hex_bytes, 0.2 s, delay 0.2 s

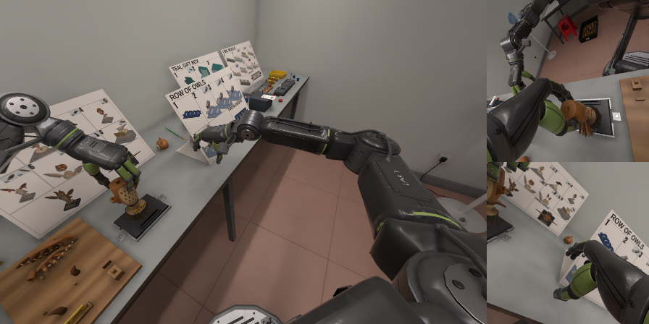R -127 403 479, -27 95 15, -84 -31 45, 78, tips 15 1 125, 24 93 126, 7 93 126, -10 41 65, -21 39 59. L -321 357 299, -1 100 -1, -100 -1 -2, 38, tips 15 -16 124, 24 -69 126, 6 -69 125, -11 -43 56, -22 -42 51. Base. Camera 505, 0 68 73, 100 0 0

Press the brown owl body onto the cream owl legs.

8037FE7FC80080080031B8008008008008008008008008008008008008008008007FF807825800800800C2A800800800800800800800800800800800800800800800800800800
